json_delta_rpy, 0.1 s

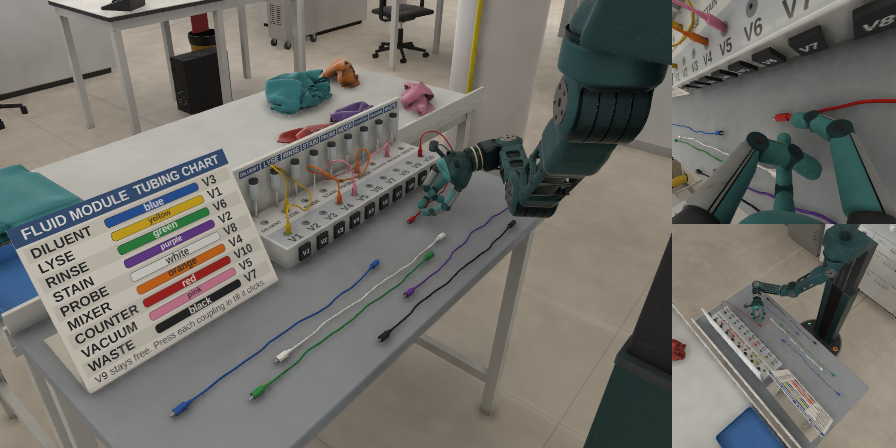R 501 -216 923, 39 51 -77, -47 -61 -64, 28, tips 0 30 106, 16 9 152, -16 9 152. Base. Camera -168 782 1625, 59 -60 -54, -72 -69 0

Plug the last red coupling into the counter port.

{}
